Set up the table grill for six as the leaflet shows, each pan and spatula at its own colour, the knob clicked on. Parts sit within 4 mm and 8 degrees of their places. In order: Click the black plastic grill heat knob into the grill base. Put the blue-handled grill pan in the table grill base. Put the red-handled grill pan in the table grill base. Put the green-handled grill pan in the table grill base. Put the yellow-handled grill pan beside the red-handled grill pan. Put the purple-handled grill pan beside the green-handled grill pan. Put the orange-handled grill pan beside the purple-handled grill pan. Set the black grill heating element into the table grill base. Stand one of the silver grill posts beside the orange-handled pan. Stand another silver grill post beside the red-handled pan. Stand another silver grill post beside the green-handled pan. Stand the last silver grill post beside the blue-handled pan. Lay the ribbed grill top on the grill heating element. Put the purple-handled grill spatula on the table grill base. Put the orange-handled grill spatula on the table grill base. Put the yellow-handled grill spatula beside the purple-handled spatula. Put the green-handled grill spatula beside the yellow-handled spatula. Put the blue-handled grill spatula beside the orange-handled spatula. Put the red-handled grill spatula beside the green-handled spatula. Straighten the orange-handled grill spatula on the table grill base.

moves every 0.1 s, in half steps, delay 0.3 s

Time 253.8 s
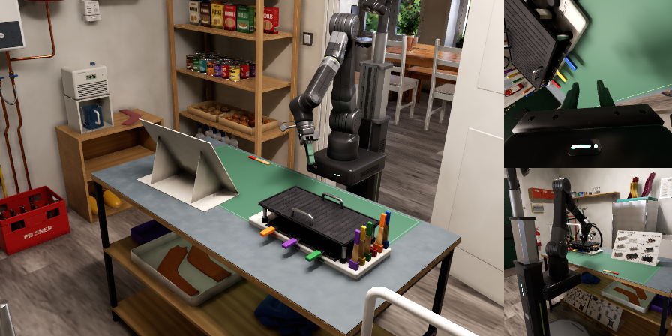C524 R556687673517584448503552585034e592568745

R440524606503516464500
R441522609505514464500
R441522611507512465500
R440526613507512465500
R440528613507512465500
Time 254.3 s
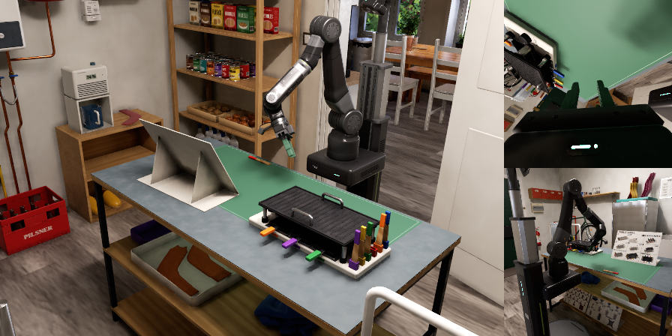C524 R541692702535574443535546582034e573572749

R441528611506510467500
R443528609508508469500
R443528609507508471500
R443530609507508473500
R443534609509506473500
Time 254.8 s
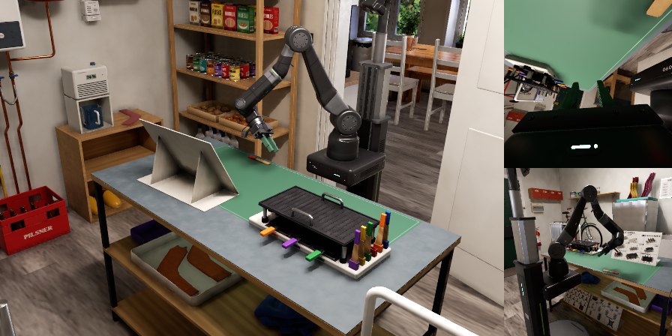C524 R524699732551563441557528578034e547584760

R447538602508504477500
R454538592507504481500
R462534575506502485500
R475528551504500491500
R486520530503500495500
